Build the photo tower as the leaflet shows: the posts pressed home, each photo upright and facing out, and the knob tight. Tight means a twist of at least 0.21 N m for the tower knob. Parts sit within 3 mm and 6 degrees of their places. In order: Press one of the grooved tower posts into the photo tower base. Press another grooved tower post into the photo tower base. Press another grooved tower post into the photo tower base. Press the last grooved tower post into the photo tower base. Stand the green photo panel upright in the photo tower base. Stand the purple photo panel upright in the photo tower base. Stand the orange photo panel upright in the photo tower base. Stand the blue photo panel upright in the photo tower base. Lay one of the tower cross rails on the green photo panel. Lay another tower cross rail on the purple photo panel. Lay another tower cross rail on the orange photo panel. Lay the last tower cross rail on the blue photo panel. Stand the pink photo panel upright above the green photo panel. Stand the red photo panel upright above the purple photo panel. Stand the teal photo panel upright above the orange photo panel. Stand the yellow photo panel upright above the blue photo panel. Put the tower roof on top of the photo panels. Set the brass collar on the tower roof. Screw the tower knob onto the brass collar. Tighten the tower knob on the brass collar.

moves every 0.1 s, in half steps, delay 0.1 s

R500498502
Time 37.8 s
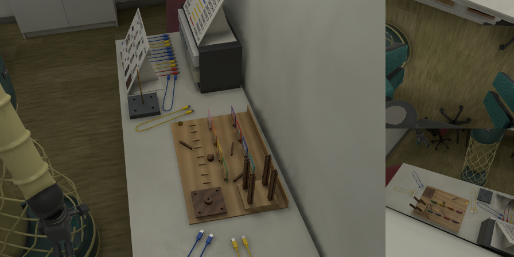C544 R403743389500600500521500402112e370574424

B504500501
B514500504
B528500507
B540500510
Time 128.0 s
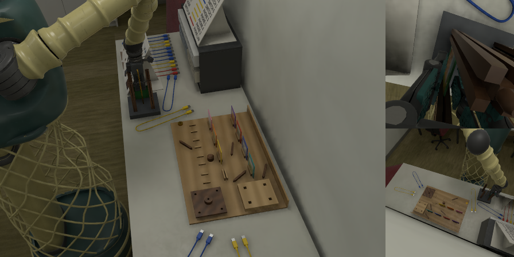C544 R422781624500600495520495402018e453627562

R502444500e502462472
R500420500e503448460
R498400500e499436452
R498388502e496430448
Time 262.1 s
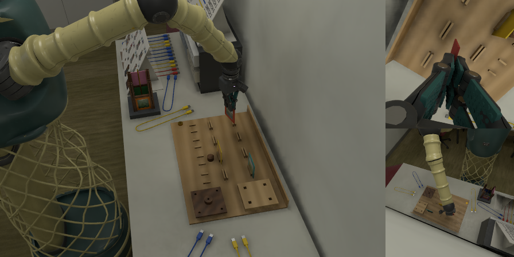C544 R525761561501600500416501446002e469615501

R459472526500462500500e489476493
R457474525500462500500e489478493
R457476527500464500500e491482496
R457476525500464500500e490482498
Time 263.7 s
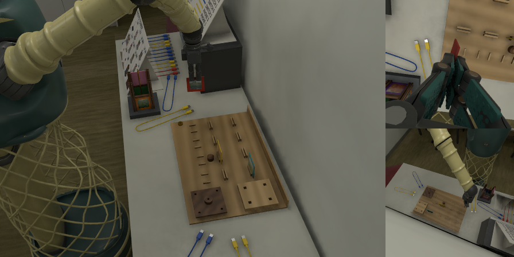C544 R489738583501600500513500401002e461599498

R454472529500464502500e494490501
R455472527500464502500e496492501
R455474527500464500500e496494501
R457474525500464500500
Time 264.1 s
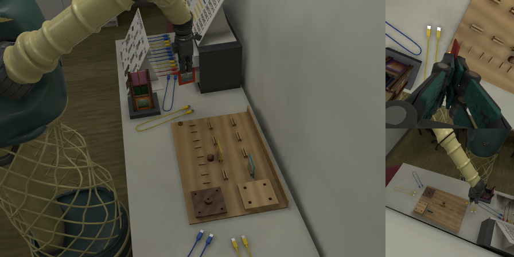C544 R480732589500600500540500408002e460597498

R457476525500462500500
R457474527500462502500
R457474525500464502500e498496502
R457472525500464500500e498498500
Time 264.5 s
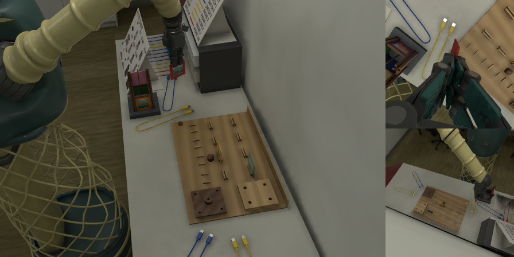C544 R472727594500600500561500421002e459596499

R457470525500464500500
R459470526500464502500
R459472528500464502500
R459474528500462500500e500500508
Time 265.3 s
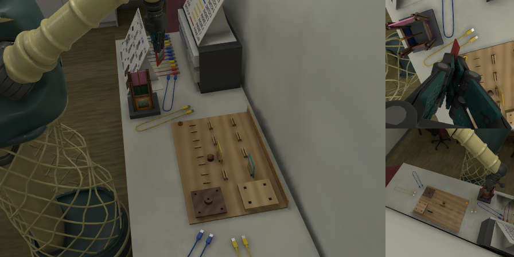C544 R452714605500600500595500469002e458594503

R455494525500464500500e502506519
R455506527500462500500e506512528
R456516529500464502500
R461528526500466502500
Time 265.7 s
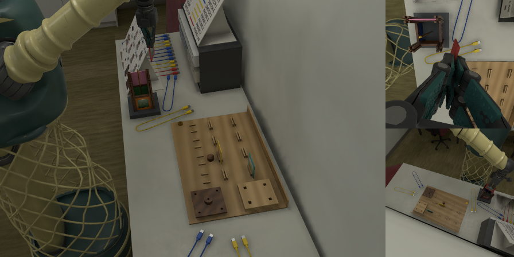C544 R442714611500600500600500497002e459597509

R468536523502468500500
R476546517502476500500e513530532
R481556510500486500500e513532532
R488566506500494500500e513534534
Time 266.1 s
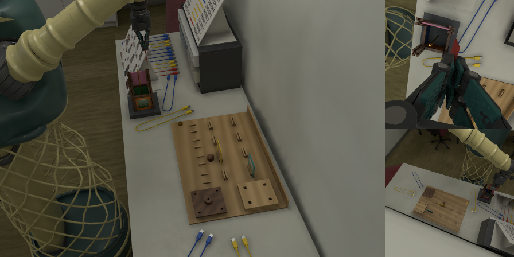C544 R436721615499600500599501517002e460601515

R493572503e513534532
R498558502e509528525
R500538500
R502516498
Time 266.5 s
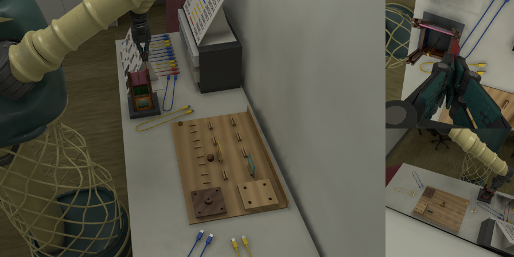C544 R435736616499600499598501519002e463609523

hold
hold
hold
R498510500500498500500
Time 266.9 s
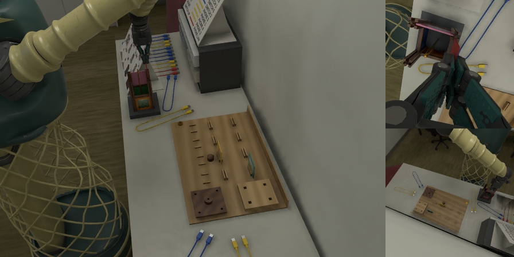C544 R435737616499600500598501519002e463609523

R498518498
R498520498
R500516498
R500514500
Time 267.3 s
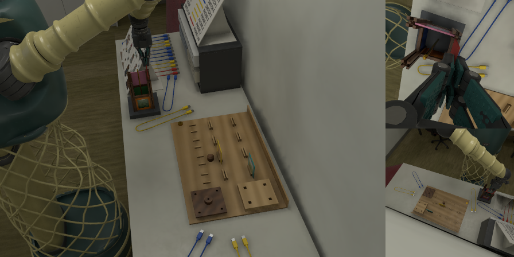C544 R435741616499600500598501520002e463610524

R498512500
R498508500
hold
hold
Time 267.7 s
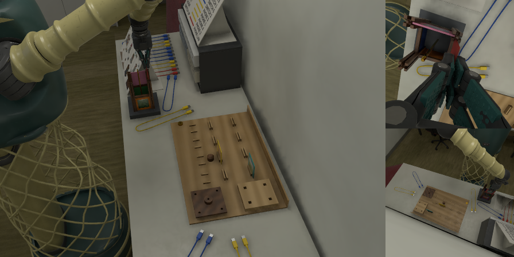C544 R435743616500600500598500520002e463611525

R500508502e506512499
R500520502
R500534500
R500546498
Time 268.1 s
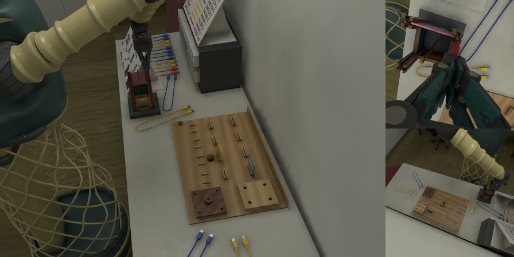C544 R435747616499600499598501520002e464614527

R502550500e511532517
R502544502
R502536500
R500528500
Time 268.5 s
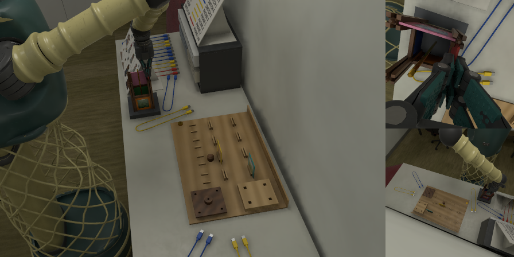C544 R435756616499600499598501520002e466619530

R500522500
R500516500
R500510500
hold
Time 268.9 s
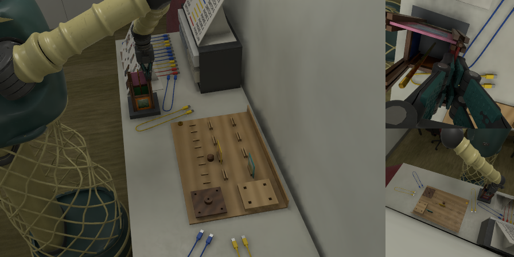C544 R435761616499600500598501520002e466622532

hold
R500502500500500500514
R500502500500500500512
hold
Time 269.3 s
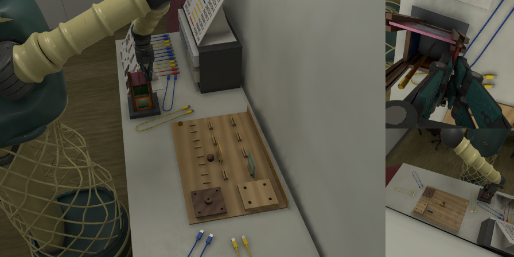C544 R435761616499600500598501520019e466622532

hold
R500492500
R498480500e500492490
R498458500e499480479
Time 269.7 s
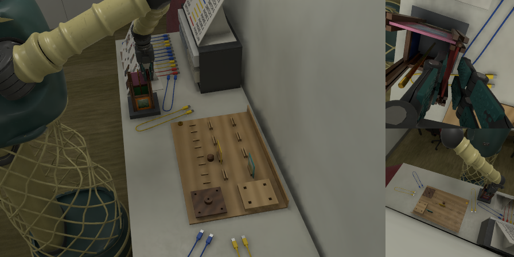C544 R435759616500600500598501520018e466621531

R500432498e493462470
R502414498500500500522e488450462
R502406500e487450460
R505414495e489456457
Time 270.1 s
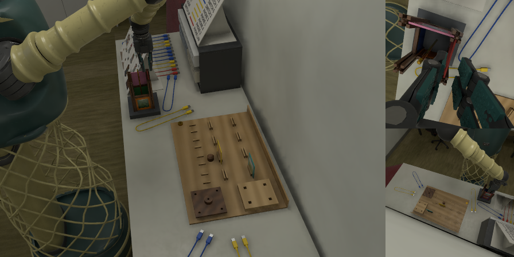C544 R436742615500600500598500520038e464611523

R513430487e492466453
R528446469e497472442
R542458452e502482429
R555478439e509494418
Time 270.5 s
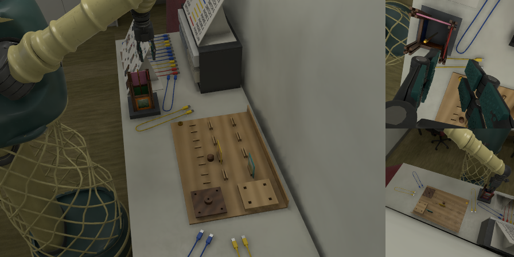C544 R440729611500600500598500520040e463605515

R567504429e513510417
R575520425e514518419
R575524425e512520421
R573522424e510520422
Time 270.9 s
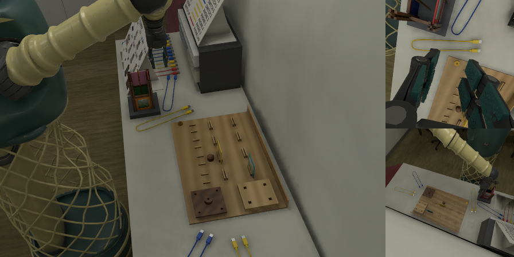C544 R457731593499600500598501520040e466608492

R571524424e507522424
R568524425e504522427
R570522428498502498500e502522431
R573520431e499522434
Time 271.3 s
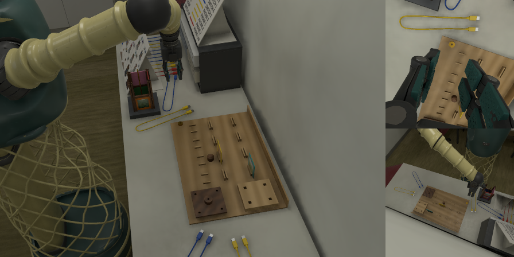C544 R473736577499600500598501520040e467613476

R576522429e498524436
R574524427e498526438
R574524429500502500500e497526442
R570526428e496528446
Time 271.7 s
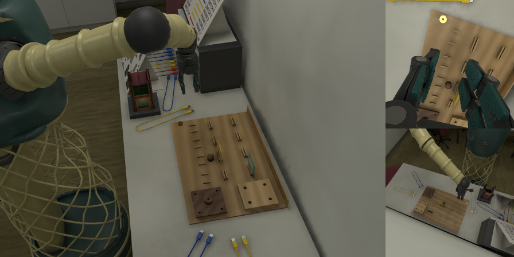C544 R487741563499600500598501519040e467618465

R570524428e494526447
R570524426e493526451
R568526425e493528451
R570526426e494530455
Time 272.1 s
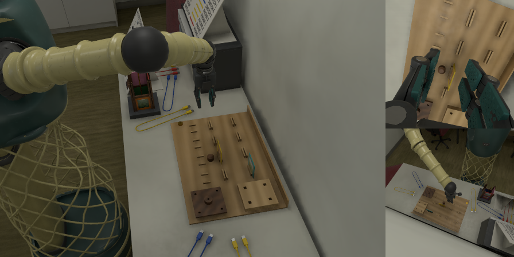C544 R505747545499600500598501518040e466626450

R574524427e494528462
R576522427e495528466
R576520429498502498500e496528470
R573522431e498530475
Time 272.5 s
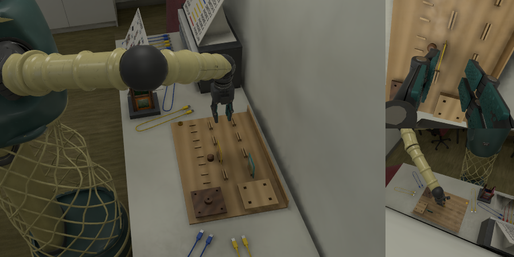C544 R522752528499600500598501518040e465633442

R571526432
R571526432
R571520430
R563526439e503536488
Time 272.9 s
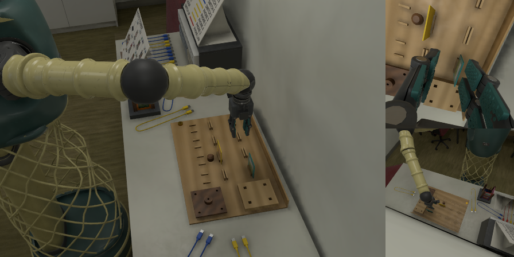C544 R538758513499600500598501518040e465639439

R550542454500502498500
R533556471
R520560486
R507552495
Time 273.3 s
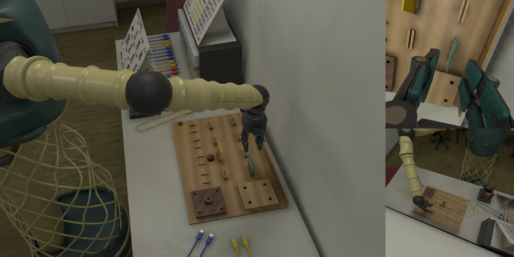C544 R546769505499600500599501517040e468648440

R500538498
R498520502
R498508502
hold
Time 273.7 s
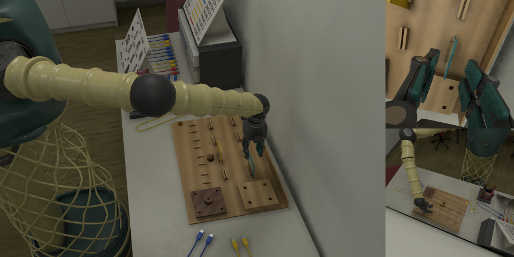C544 R547775505500600500599500517040e469650441

hold
hold
hold
R498514502500498500500
R498528500e505522503
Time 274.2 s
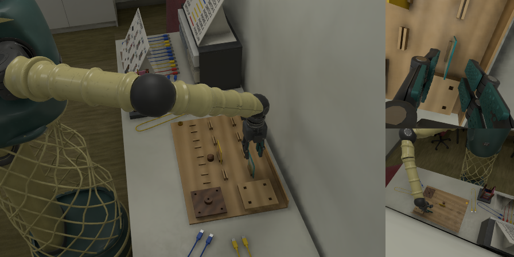C544 R547776505500600500598500517040e469651442

R498542498500498500500e507528506
R498546498e506526508
R498540500e506526508
R498526500
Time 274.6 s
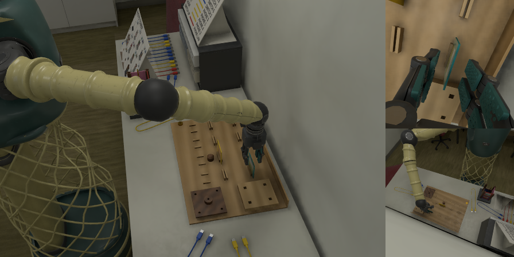C544 R546785504499600500598500518040e470657443

R500512500
hold
hold
R498498500498500500460
hold
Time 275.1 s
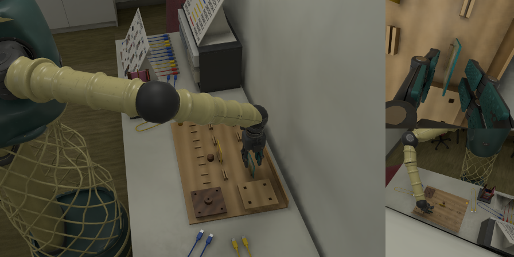C544 R546787504500600500598500518040e470658444

R500498502500500500500
hold
hold
R498500500
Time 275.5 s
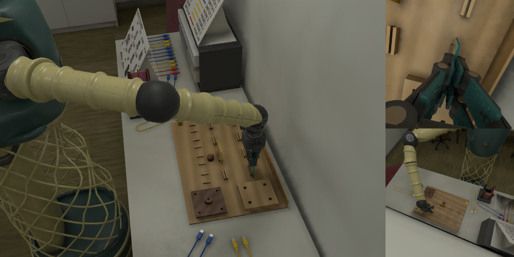C544 R547787504500600500598500518002e470658444

R498498500
R498494500
R498486502
R500474502
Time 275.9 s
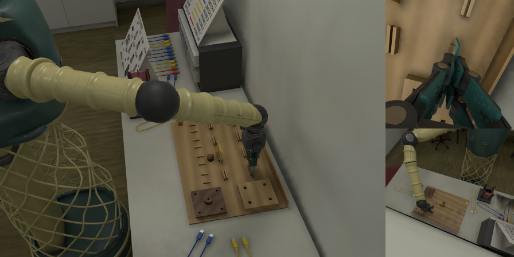C544 R546786504500600500598500518002e470657444

R500466502
R498470502
R498482502
R500490502
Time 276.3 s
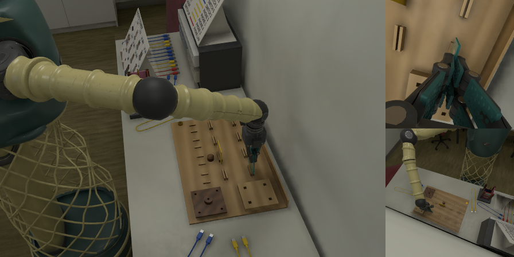C544 R546780504500600500598500518002e469653442

hold
hold
hold
R497486503
R495470505
